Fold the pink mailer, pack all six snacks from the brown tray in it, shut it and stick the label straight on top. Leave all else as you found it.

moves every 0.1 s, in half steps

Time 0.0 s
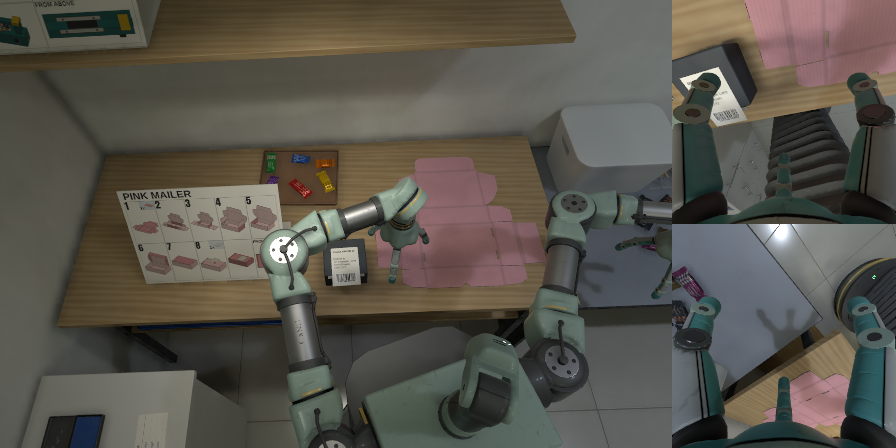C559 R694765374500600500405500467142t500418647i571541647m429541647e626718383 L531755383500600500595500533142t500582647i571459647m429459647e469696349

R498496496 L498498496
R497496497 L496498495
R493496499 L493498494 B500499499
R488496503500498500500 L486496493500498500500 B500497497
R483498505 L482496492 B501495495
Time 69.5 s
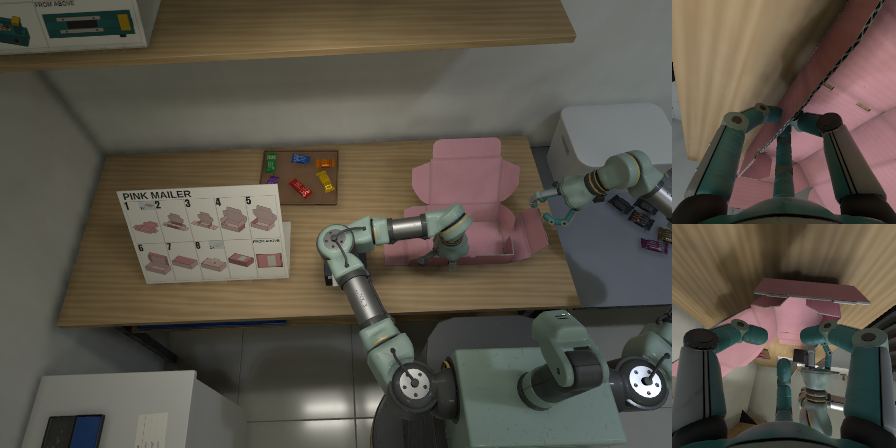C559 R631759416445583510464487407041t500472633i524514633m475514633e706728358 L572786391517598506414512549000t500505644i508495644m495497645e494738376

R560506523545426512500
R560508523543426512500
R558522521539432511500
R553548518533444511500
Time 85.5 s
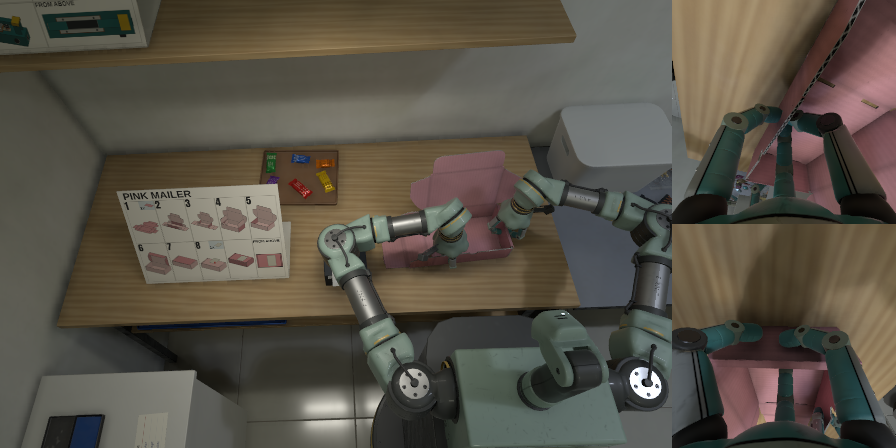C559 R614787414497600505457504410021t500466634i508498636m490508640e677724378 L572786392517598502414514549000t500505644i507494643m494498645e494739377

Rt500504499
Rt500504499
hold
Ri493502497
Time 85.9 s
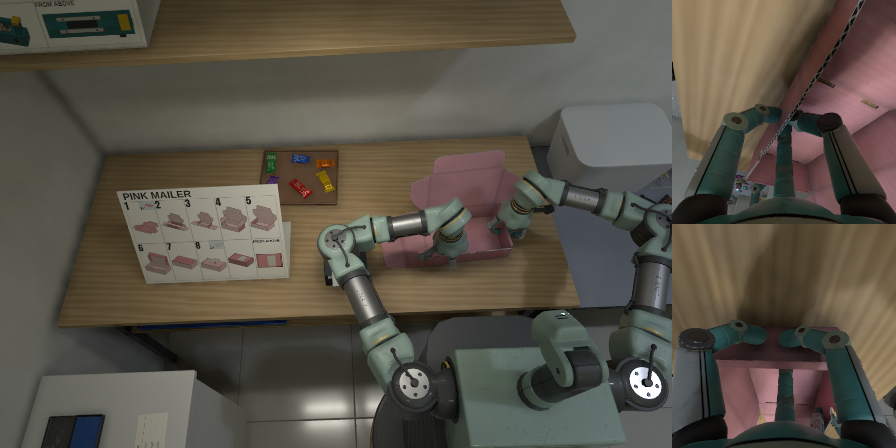C559 R614787414497600505457504410018t500471633i508498636m490509640e677724378 L572786392517598502414514549000t500505644i507494643m494498645e494739377

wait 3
Rt500497501i490501495m511491491
Rt500503499i484497489m517487485
Rt500509496i478494481m524483476
Rt500514493i473491474m529481469
R504498502
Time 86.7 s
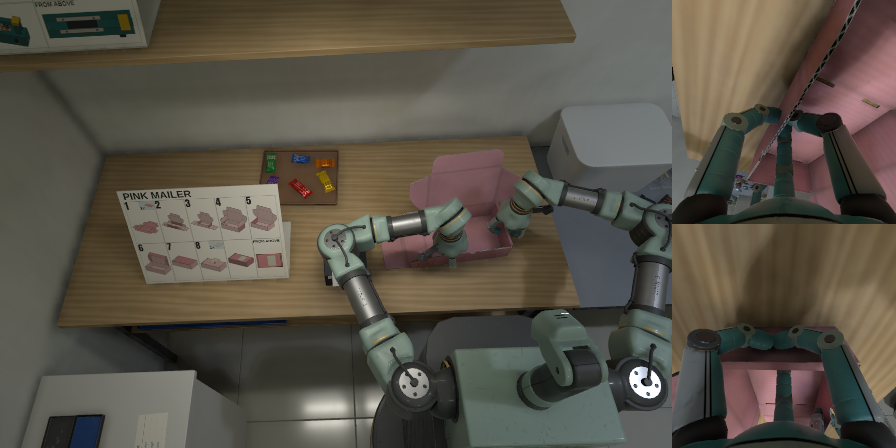C559 R613788414497600505457504410012t500480629i505492632m490505638e677724378 L572786392518598502414514549000t500505644i507493643m494498645e494739377

Rt500505498i476497478
Ri477498479
Rm529484471
hold
R506498502
R506502502
R508506503
R508508505
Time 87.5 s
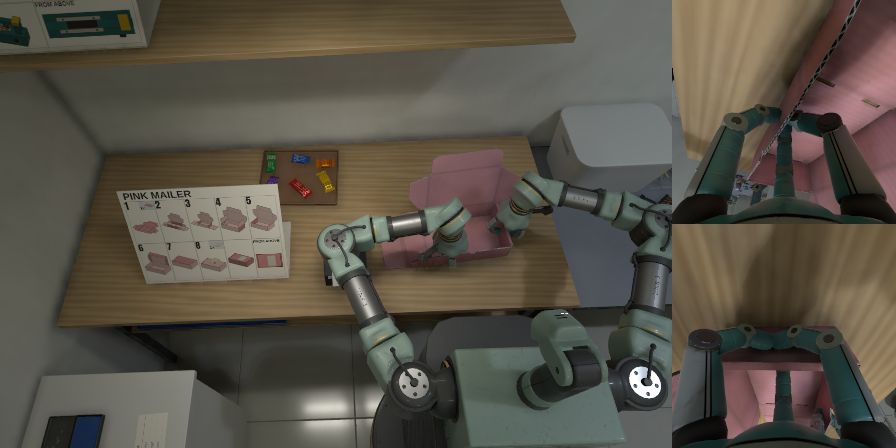C559 R613788414497600506457504410012t500480630i505491631m490504637e677725378 L572786392518598503414514549000t500505644i507493643m494498645e494739377

R508510505
hold
Ri477499481
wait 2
R508508505488490499500t500503499i478500483m527486475
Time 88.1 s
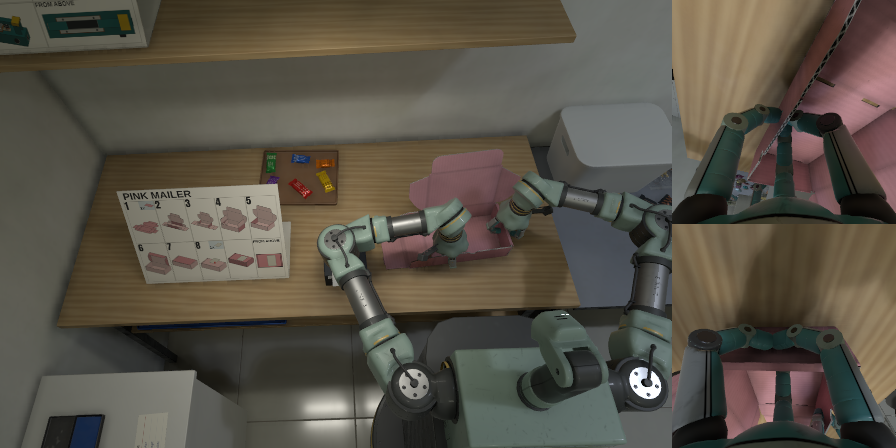C559 R613788414497600506457504410012t500480629i505490631m490504637e677725378 L572786392518598503414514549000t500505644i507493643m494498645e494739377

R508508505476480500500t500501500i480501486m525487478
R506508502466474501500t500499500i482502488m523488480
R506506502464472503500t500498501i483503490m522489482
R504506500464470503500t500497501i484504491m521490483
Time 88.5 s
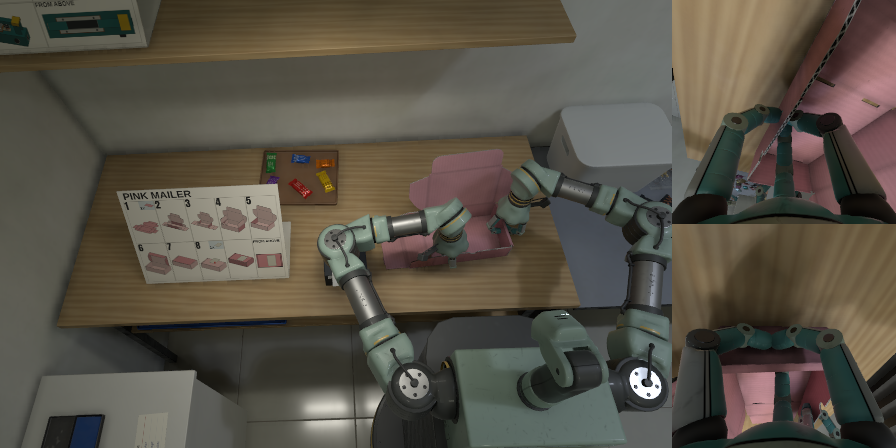C559 R613788413497599488470487406014t500478629i505490631m489503637e673724380 L572786392518598503414514549000t500505644i507493643m494498645e494739377

R504506500466470503500t500497502i485505492m521491484
R502506498474478502500i486505493m521491485
Rm521492485
hold
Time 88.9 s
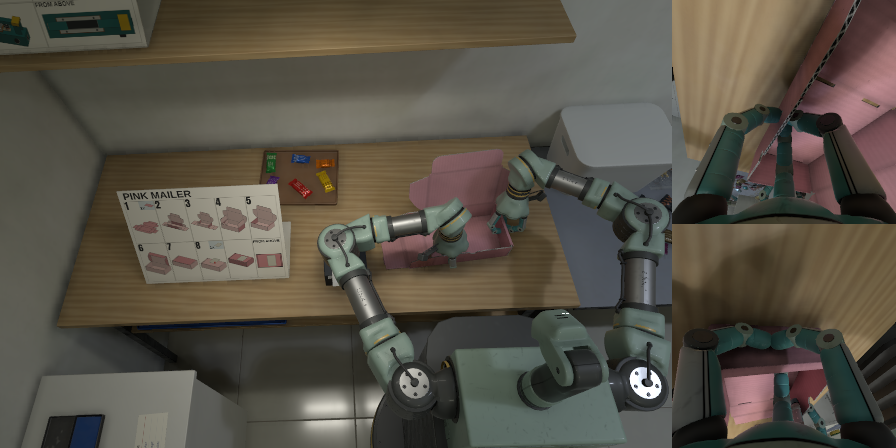C559 R614788413498597475480475405016t500477629i505490630m487502638e668723382 L572786392517598502414514549000t500505644i507493643m494498645e494739377

Rt500498502i487505494
Rm521493485
hold
L500498500500500500500
hold
L500500500
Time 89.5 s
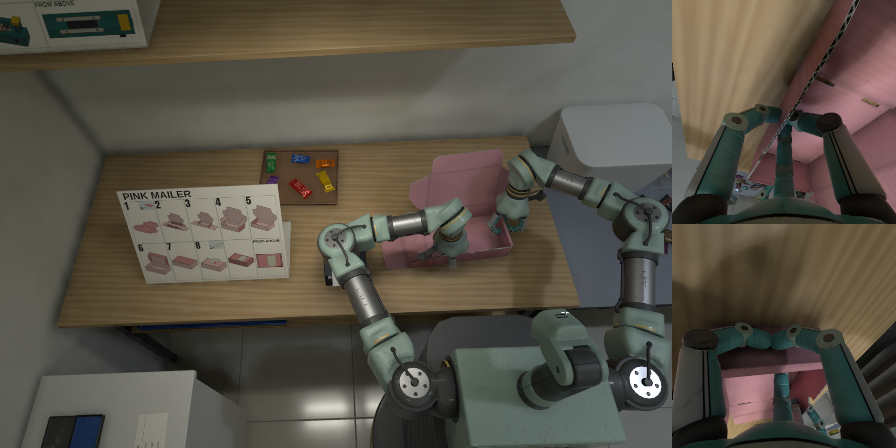C559 R614788413498597474480474405016t500477629i505490630m487502638e667723382 L572786392517598502414514549000t500505644i507494644m494498645e494738377

hold
L500498498
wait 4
Lt500486492i482512488m519510487
Lt500499500i499500500m501500500
Lt500501500i501499500m499499500
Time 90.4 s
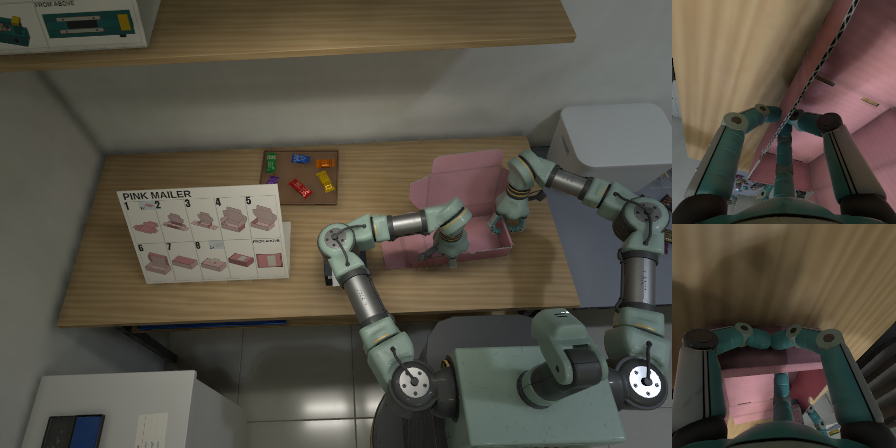C559 R614788413498597474480474405016t500477629i505490630m487502638e668723382 L572785392517598503414514549000t500506645i508493645m494497646e494738377

Lt500502499i501499499m498499499
Lt500503499i502499499m497499499
Lt500509500i507497500m492496500
Lt500512501i512495501m490494501
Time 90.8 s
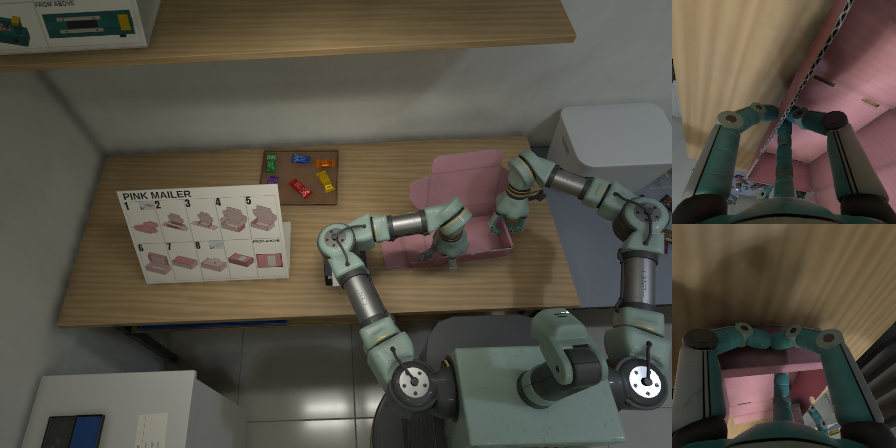C559 R614788413498597474480474405016t500477629i505490630m487502638e668723382 L572786392517598502414514549009t500511645i512491645m490495645e494738377

Lt500511501m491494501
Lt500506501i504499501
Lt500503501i499501501
L500502498
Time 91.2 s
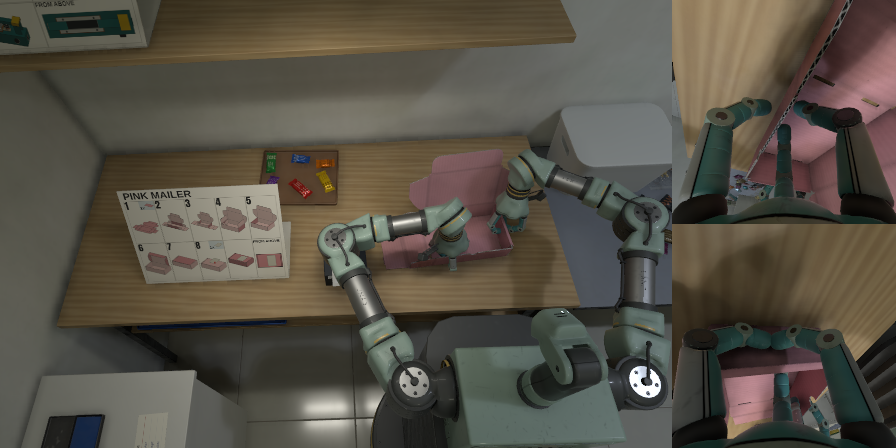C559 R614788413498597474480474405016t500477629i505490630m487502638e668723382 L572786392517598502414514549028t500521646i521488646m481490646e494738377

L498510496498500502500
L499490494i500501500
L497444494
L508404495504498496500
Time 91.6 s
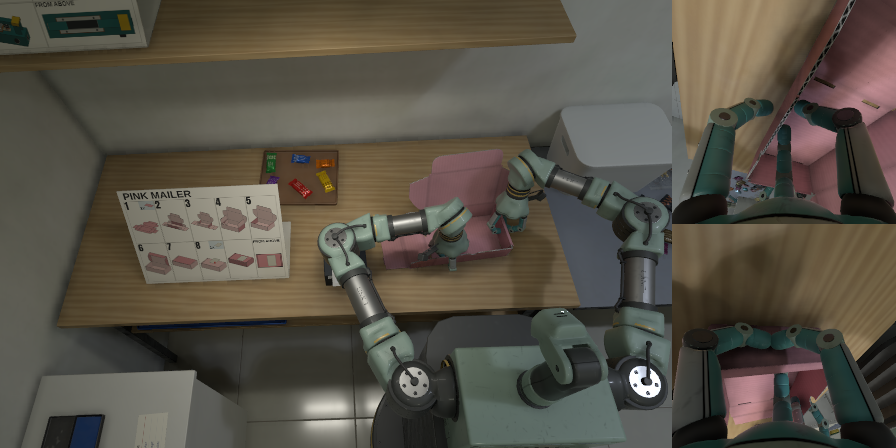C559 R614788413498597474480474405016t500477629i505490630m487502638e668723382 L572784392517599501414514549028t500522646i520489646m481489646e494737377

L527390492513496487500
L553400490524492476500
L575418488537490465500
L573442490537490465500
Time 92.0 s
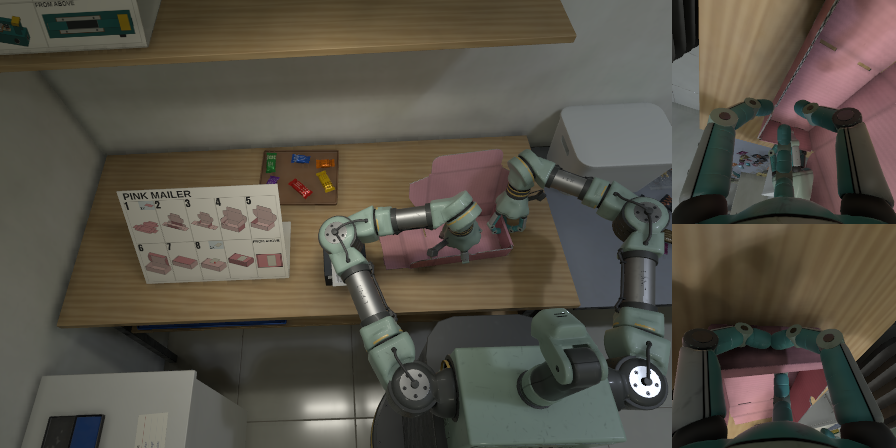C559 R614788413498597474480474405016t500477629i505490630m487502638e668723382 L579767391527595514414517548028t500522646i520489646m481489646e496730377

L549466492
L522484496511496487500
hold
hold
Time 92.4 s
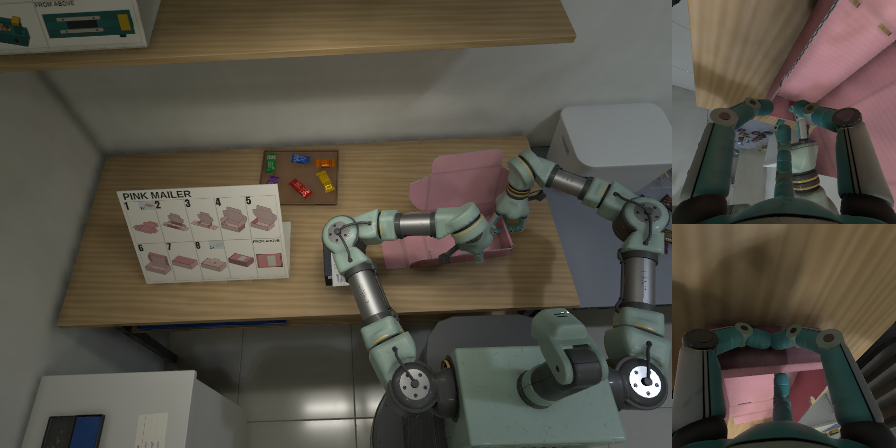C559 R614788413498597474480474405016t500477629i505490630m487502638e668723382 L586763391536590525414522547028t500522646i520489646m481489646e498731378

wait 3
L498500500
hold
hold
L500500500
hold
hold
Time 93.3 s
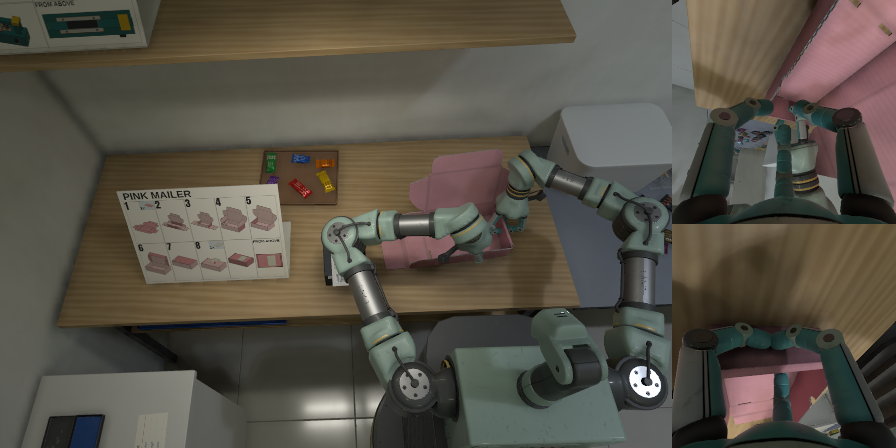C559 R614788413498597474480474405016t500477629i505490630m487502638e668723382 L586764391537590525414522547028t500522646i520489646m481489646e498732378

L500498498
Lt500501500
Lt500509503i507496503m492495503
Lt500528506i524486506m476486506
Lt500542504i540476503m459476503
Lt500545497i542475497m458475497
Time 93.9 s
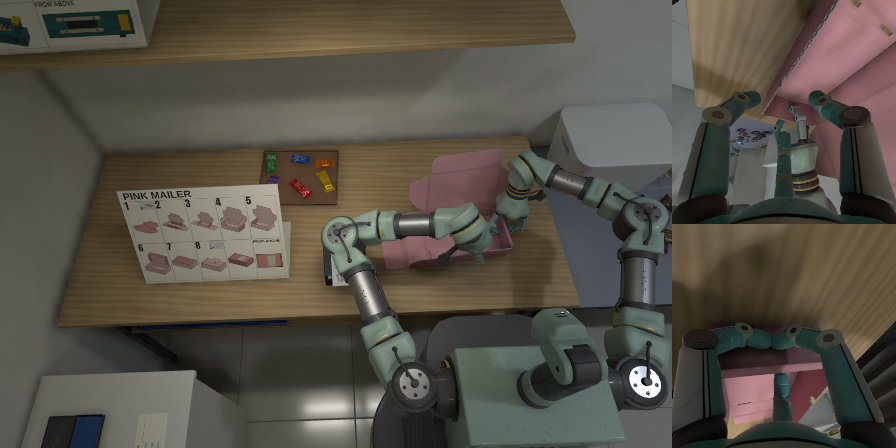C559 R614788413498597474480474405016t500477629i505490630m487502638e668723382 L586764391537590525414522547080t500549652i541476652m459476652e498732378

Lt500531495i530483494m470483494
Lt500519495
hold
hold
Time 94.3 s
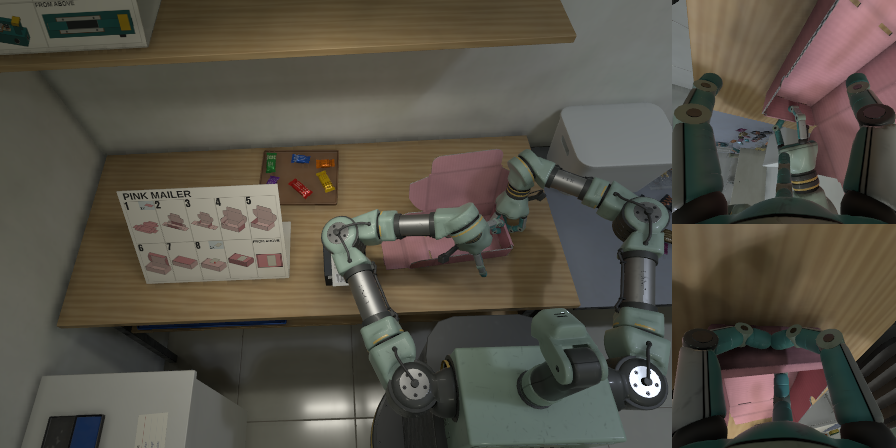C559 R614788413498597474480474405016t500477629i505490630m488502638e668723382 L586764391537590525414522547142t500582647i570460647m430460647e498732378

Lt500500499
L506498501502500500500t500493500i496502500m504502500
L542502508509498493500t500486500i490506500m511506500
L581508515515494485500t500487500i490506500m511506500
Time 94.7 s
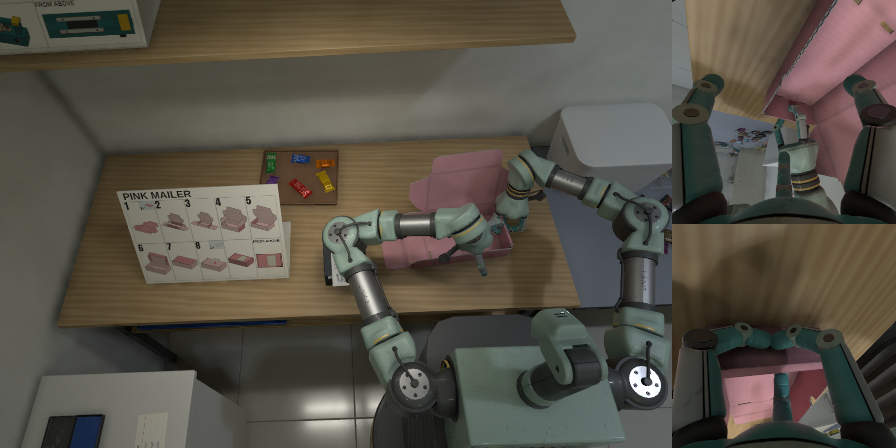C559 R614788413498597474480474405016t500476630i505490630m488502638e668723382 L587764391537589526414522547135t500575647i566462647m434462647e499732379

L613514521520492480500t500491500i491505500m510505500
L622518524524492478500t500494500i491505500m510505500
Rt500498502m521493486 L622518524524494478500t500496500i490505500m510506500
L614518524524494478500t500496500i491505500m510506500
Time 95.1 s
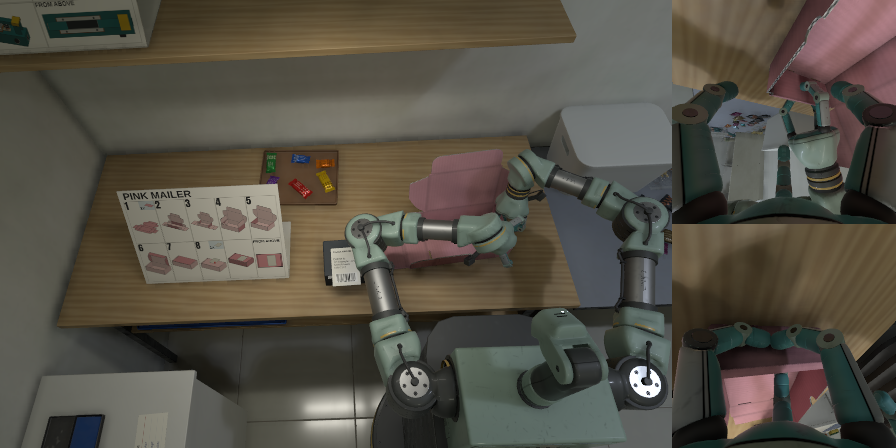C559 R614788413498597474480474405017t500475631i505490630m488502638e668723382 L606766396546580538415526546109t500564647i554469647m447469647e513738383

Ri487506495 L593524518520494482500t500494500i491505500m510506500
L567528514515496487500t500492500i490506500m510506500
L538524507509498493500t500491500i490506500m510506498
Lt500491500i490506497m510506494
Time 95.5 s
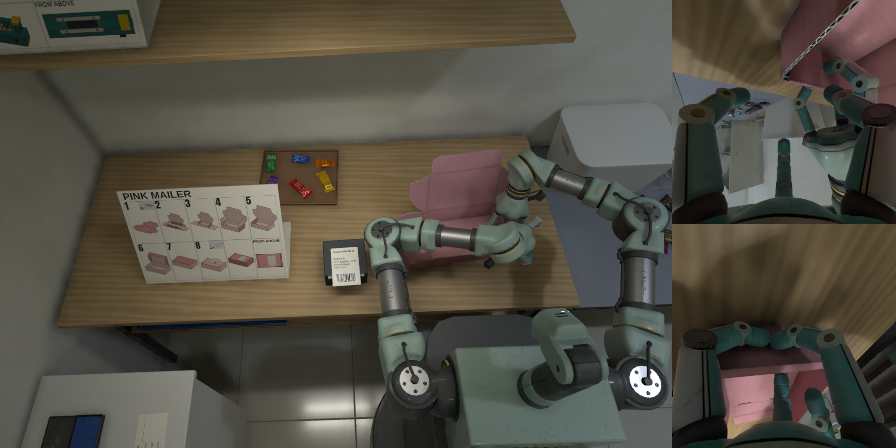C559 R613788413498597474480474405017t500475632i505490630m488502638e667723382 L620771399551573546416529547085t500556647i542476647m459477646e523744384

Lt500492500i490506492m510506490
Lt500492500i490506488m511506488
Lt500489495i490506489m510506492
Lt500488491i491505493m509505496
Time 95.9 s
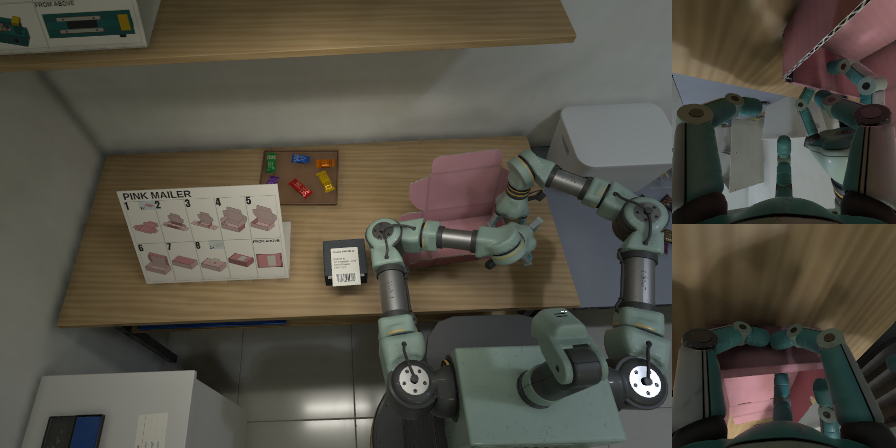C559 R613788413498597474480474405017t500474632i505490630m488502638e667723382 L620771399551572547417529547056t500544646i529484636m473485634e524745384

Lt500488488i491505497m508505499
Lt500488490i494503499m505503499
Lt500491495i495503500m505503500
Lt500493498i496503500m503502500
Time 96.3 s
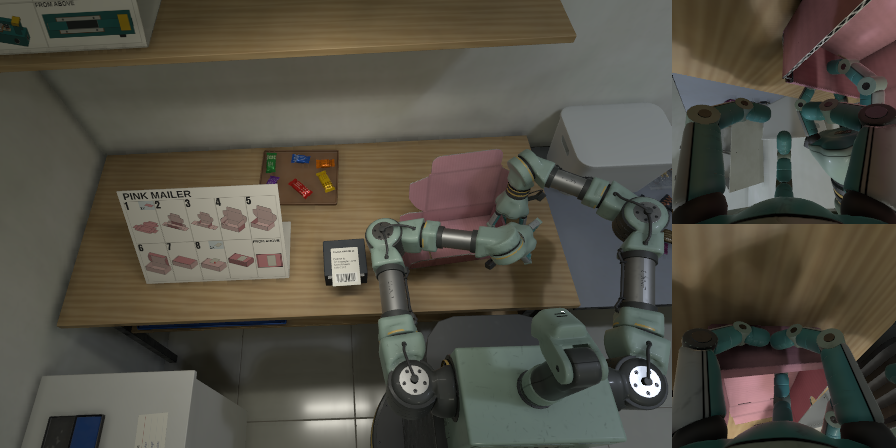C559 R613788413498597474480474405017t500474632i505490630m488502638e667723382 L620771399551572547417529547033t500529633i520488633m481489633e524745384

Lt500495500
Lt500496500i498501500
Lt500495500
Ri488506495m520493487 Lt500497499i498501499m503501499
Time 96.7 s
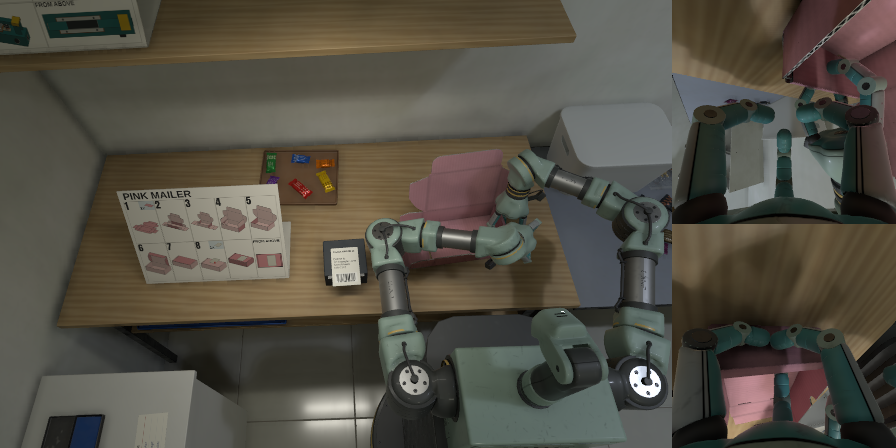C559 R613788413498597474480474405017t500474632i505490630m488502638e667723382 L620771399551572547417529547025t500523633i518490633m483490633e524745384

Rt500498501i489507497m518494489 L498510502500498498500t500498500i499500500m501500500
Rt500497501i490507497m517495489 L498524506t500499499i497501499m502501499
Ri490507498m517495490 L498532506500498498500t500499500i500499500m499499500
Rt500498501m516495491 L498530504t500499500i501500500
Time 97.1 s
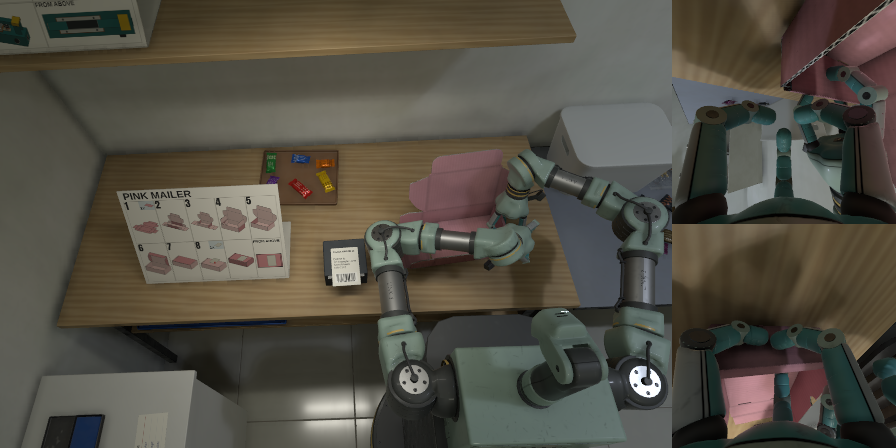C559 R613788413498597474481474405018t500472632i506490630m488503638e667723382 L620774400551572547416530546022t500520632i516491632m484491632e523748383

Rt500498501i491508499 L500526500
Rm515495491 L500522498m499500500
L498522498
L496522496
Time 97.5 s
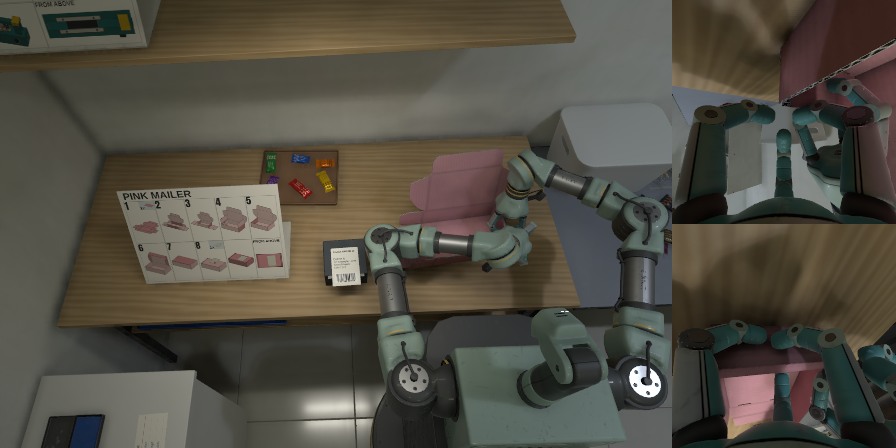C559 R613788413498597474481474405019t500471633i506490630m488503638e667723382 L620778401552571548416530546022t500518631i517490632m483490632e523751383

L496526496t500501502
L499528494t500503503
R502504496i491508499 Lt500504504
L501524492t500506505
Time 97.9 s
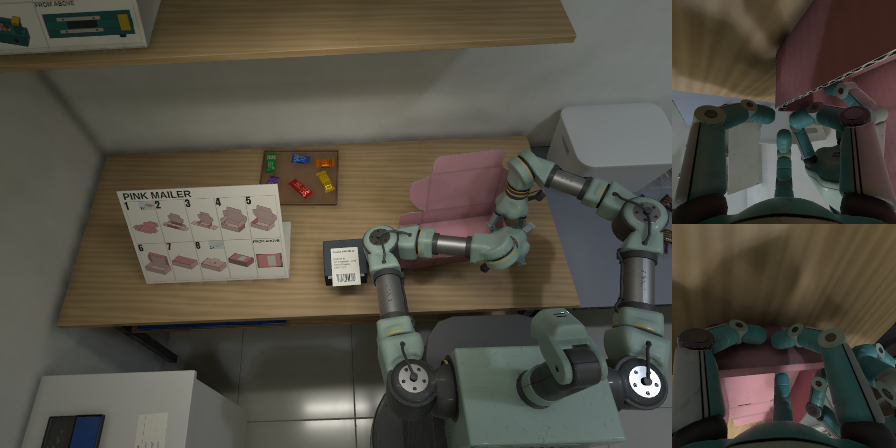C559 R613788413498597474481474405019t500471633i506491631m488503638e667723382 L619779401552570549416529547020t500515628i517490632m483490632e522752382

Lt500507506
Lt500508507
hold
Lt500509508
Lt500510508
Lt500511509
Rt500502499i489506497m517494489 L501518492t500512509
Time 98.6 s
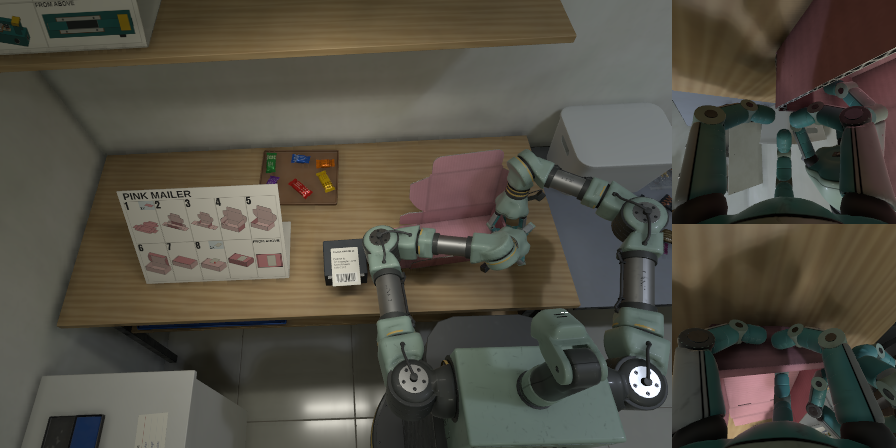C559 R613788413498597474481474405019t500471633i506491631m488503638e667723382 L619779401551570549416528547020t500516629i517490632m483490632e522752382

Rt500505498i485504493m521492485 L501504492t500513510
Rt500507497i483503491m523490482 L501488486t500514510e502488502
R502500498 L503474470t500514509
R504498498502500500500m524491482 L483460462492496499500t500513507
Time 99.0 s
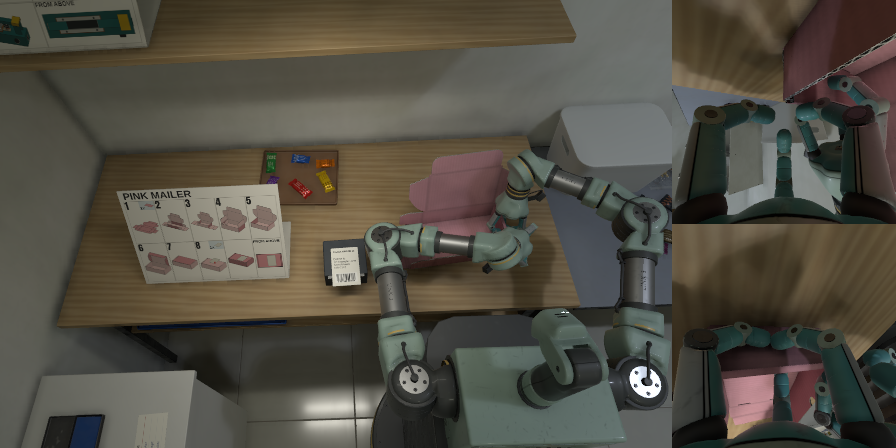C559 R614788413498596474481474405016t500475631i505490630m488502638e667724382 L620776398551572548416529546027t500526638i517490632m483490632e523749383

R508498495502502500500t500502499 L441450461482490502500
R513498489502506500500 L402444468471486506500t500497498
R515496483500508502500 L376446472463484507500t500491494
R518494481500510500500 L366452475461484509500t500490494
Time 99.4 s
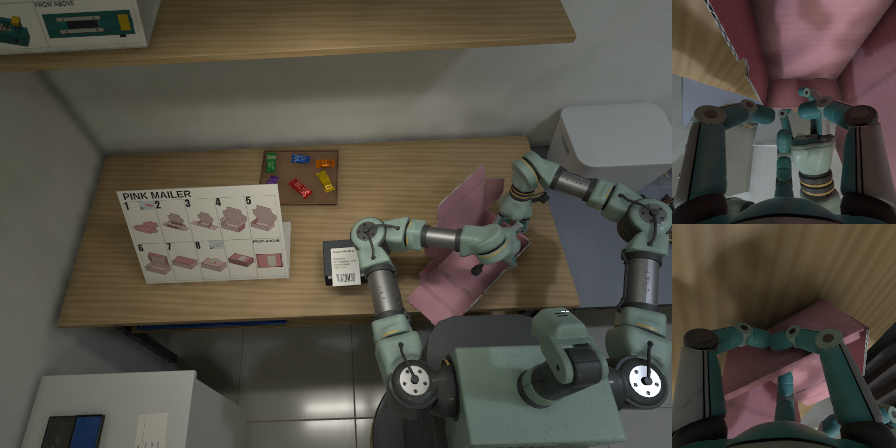C559 R616788412497597475478475406013t500476630i504489629m494506636e670724381 L604768393546580539412533535026t500524635i517490632m483490632e514742383

R496498500500498500500 L520506502506502499500
Lt500497498
hold
hold
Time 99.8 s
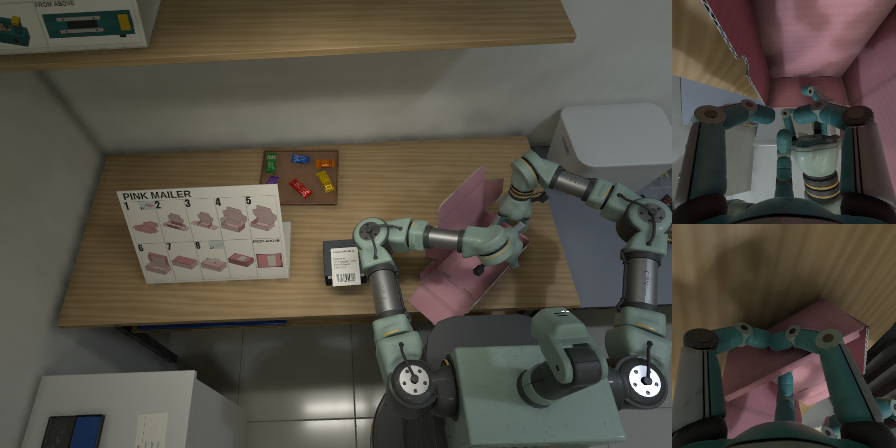C559 R615789413497597474479474406013t500476630i504489629m495506636e670724381 L610770394547577542413532538023t500520633i517491632m483490632e516743383

hold
hold
R501494490500504498500 L455482486488496503500
R505494484500508498500 L411468479475492506500
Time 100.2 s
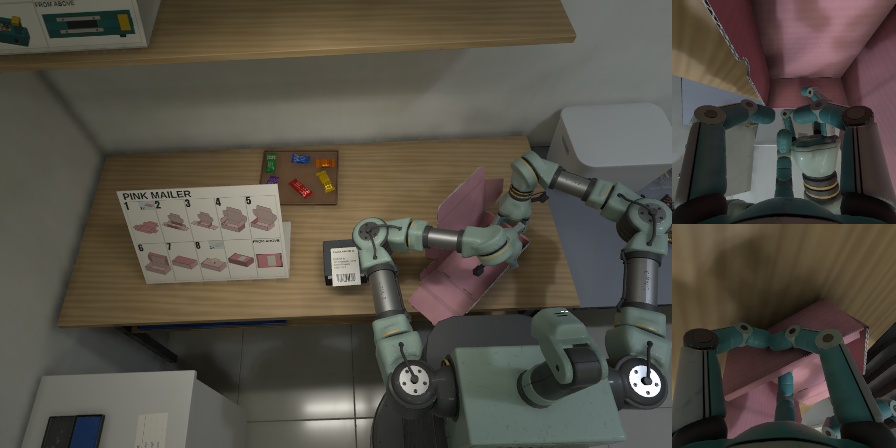C559 R615788412497597475478475406013t500476630i504489629m495506636e670724381 L607769393546579541413532536023t500520633i517491632m483490632e516743383

R512494479500510498500 L374458475465488507500
R516494479500510498500 L361464478461486507500
R516496481500510500500 L355478488461484509500
R515498485500508500500 L354492498461482509500
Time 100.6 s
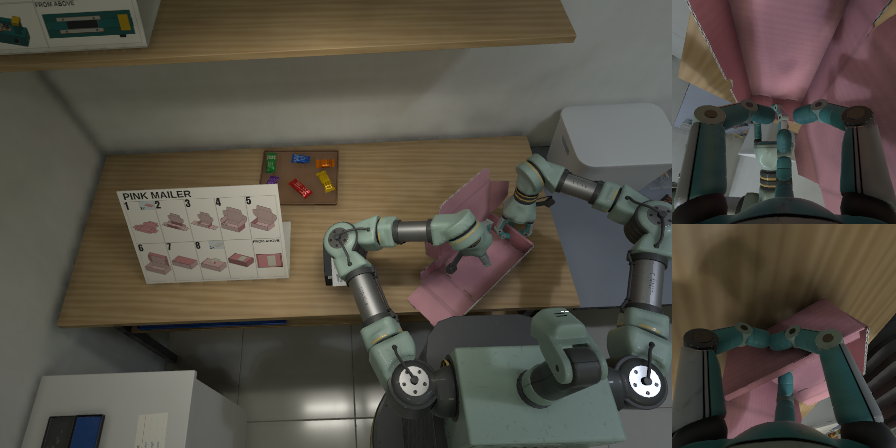C559 R618788409496597475472475407013t500476630i504489629m495506636e674724380 L584764390540588527409535521023t500520633i517491632m483490632e498739378

R509498489 L353504504459482509500
R505498492 L355510506459482509500
L355512506461484509500
L365512505463484509500
